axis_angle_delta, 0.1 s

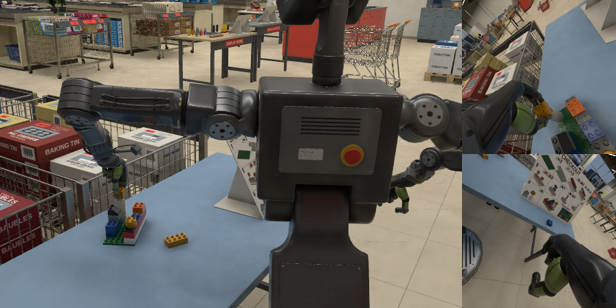R 310 -276 102, 0 0 -100, 71 71 0, 26, tips 16 18 106, 16 76 108, 6 43 74, -10 40 67, -21 39 60. L 373 560 116, 0 0 -100, -100 3 0, 26, tips 15 -26 124, 24 -66 126, 6 -67 125, -10 -42 56, -22 -42 51. Base. Camera -972 184 748, 94 2 -35, 2 -100 2

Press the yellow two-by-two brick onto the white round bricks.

right position: 0.0 0.0 0.0; gripper: 2.7; thumb: 0.1 -0.1 0.0; middle: 0.0 0.0 0.0; ring: 0.0 0.0 0.0; little: -0.1 0.1 -0.1
left position: -0.1 -0.1 -0.1; rotation: 0.51 0.49 -0.71 0.2; gripper: 1.1; thumb: 0.3 -2.9 -1.1; index: -0.2 1.6 -0.5; middle: -0.1 1.3 -0.5; ring: 0.0 0.0 0.0; little: 0.1 0.1 0.1
base: 0.0 0.0 0.0
